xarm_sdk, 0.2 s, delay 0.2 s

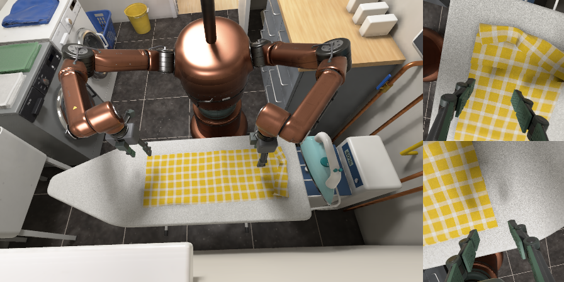R 611 -319 973, 1 1 -100, 1 -100 -1, 58. L 645 167 958, -1 0 -100, 100 0 -1, 71. Camera 964 22 1730, -45 -5 -89, 3 100 -7
right.set_servo_cartesian([611.4, -319.5, 973.3, -179.5, -0.3, 0.4])
right.set_gripper_position(354)
left.set_servo_cartesian([645.3, 167.3, 957.5, -179.5, 0.1, 90.2])
left.set_gripper_position(435)

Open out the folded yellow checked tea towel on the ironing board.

right.set_servo_cartesian([611.6, -319.5, 973.0, -179.7, -0.2, 0.4])
left.set_servo_cartesian([644.5, 167.3, 934.1, -179.9, 0.1, 90.2])
